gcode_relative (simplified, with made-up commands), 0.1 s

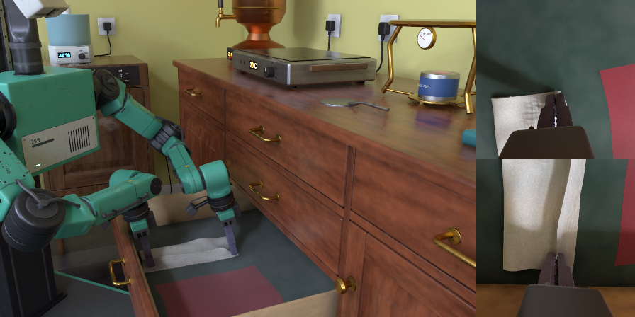R 283 86 454, 13 13 -98, 66 -75 -2, 2. L 458 225 456, 15 15 -98, 63 -77 -2, 2. Camera 892 -752 1077, -37 87 -32, 92 39 0

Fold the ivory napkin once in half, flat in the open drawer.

T1 G91 G1 X-1.3 Y1.3 Z0.3 A0.0 B0.0 C0.0 S17.2
T2 G91 G1 X-1.5 Y1.8 Z-0.1 A-0.1 B-0.2 C-0.1 S9.1
